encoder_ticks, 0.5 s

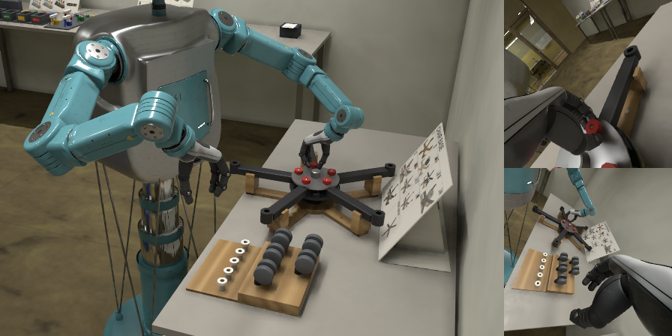R joints 61 57 -31 85 99 -96 -51, 473 -345 369, 0 0 -100, 26 97 0, 46, tips 15 16 125, 23 77 125, 6 77 126. L joints 52 51 -68 81 87 -107 -147, 344 364 112, -2 0 -100, 100 7 -2, 18, tips 16 -29 124, 24 -65 125, 6 -61 125. Torso joints 389. Base. Camera 1126 -1109 941, -51 73 -46, 81 58 2
2743,2691,1693,3017,3179,955,1463,46,15,16,125,23,77,125,6,77,126,2636,2631,1274,2974,3033,835,373,18,16,-29,124,24,-65,125,6,-61,125,389,0,0,2048

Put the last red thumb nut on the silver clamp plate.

2743,2691,1694,3017,3180,955,1463,46,15,16,125,23,77,125,6,77,126,2641,2630,1261,2984,3018,831,354,27,16,-24,124,25,-69,125,5,-67,125,389,0,0,2048
